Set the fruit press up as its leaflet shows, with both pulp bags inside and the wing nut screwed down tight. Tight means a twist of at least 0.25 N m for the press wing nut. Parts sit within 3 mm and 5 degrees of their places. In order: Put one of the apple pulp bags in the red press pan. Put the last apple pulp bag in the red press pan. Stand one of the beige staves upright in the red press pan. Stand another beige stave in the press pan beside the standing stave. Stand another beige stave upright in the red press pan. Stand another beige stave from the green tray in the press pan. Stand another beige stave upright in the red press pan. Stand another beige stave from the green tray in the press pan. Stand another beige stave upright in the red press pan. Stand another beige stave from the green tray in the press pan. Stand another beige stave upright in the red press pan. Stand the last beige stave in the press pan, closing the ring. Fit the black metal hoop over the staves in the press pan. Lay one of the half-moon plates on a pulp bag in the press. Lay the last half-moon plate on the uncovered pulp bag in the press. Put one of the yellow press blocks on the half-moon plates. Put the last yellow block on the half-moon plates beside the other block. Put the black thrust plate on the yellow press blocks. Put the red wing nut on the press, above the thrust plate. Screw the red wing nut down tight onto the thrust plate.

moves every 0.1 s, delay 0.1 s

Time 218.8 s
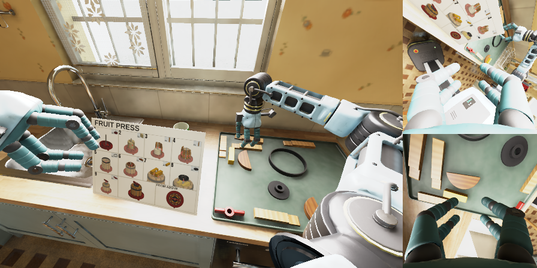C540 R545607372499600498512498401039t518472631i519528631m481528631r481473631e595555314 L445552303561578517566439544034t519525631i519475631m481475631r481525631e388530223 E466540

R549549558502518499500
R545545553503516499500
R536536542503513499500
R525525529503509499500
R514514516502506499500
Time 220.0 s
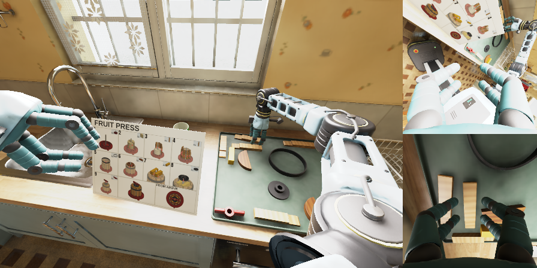C540 R565628397500600500486500401039t518472631i519528631m481528631r481473631e584561323 L445552303561578517566439544034t519525631i519475631m481475631r481525631e388530223 E466540

R498498498
L499499497
hold
R499498499
hold
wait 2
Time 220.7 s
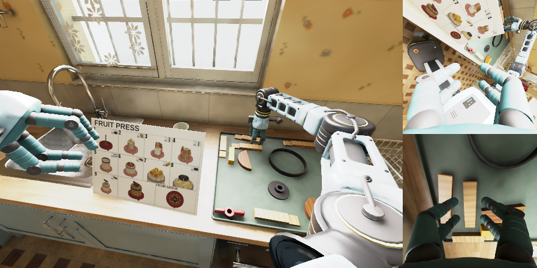C540 R565627397500600500486500401039t518472631i519528631m481528631r481473631e584561323 L445552303561578517566439544034t519525631i519475631m481475631r481525631e388530223 E466540

R500507498
R501516498
R501525498
R501529498
R501528498
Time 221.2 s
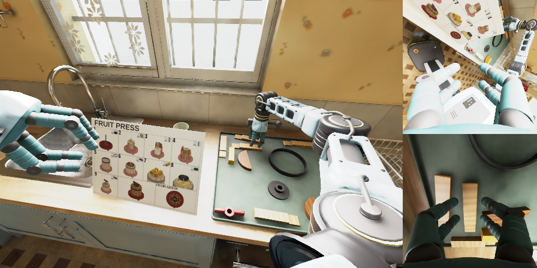C540 R565633397500600500486500401039t518472631i519528631m481528631r481473631e583562324 L445552303561578517566439544034t519525631i519475631m481475631r481525631e388530223 E466540

R500524498t500505500i500493499m500495500r500505500
R500516498t500503500i500496499m500497500r500503500 L500500498
R500509499t500510497i500484495m500485496r500515496
Rt500504500i500496500m500496500r500504500
Rt500499501i500500501m500501501r500500501
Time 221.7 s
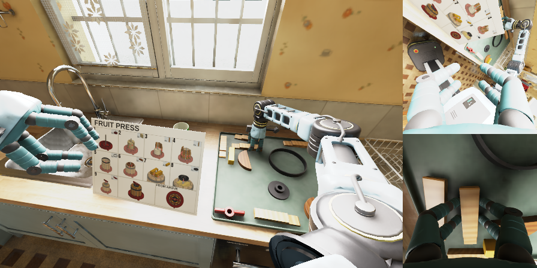C540 R566641397500600500486500401028t518478630i519522630m481522630r481478630e581565324 L445552303561578517566439544034t519525631i519475631m481475631r481525631e388530223 E466540

Rt500508498i500486496m500487496r500514496
Rt500518493i500471488m500472488r500528488
Rt500524489i500464481m500464481r500536481
R499499498m500466482r500534482
Rm500466482
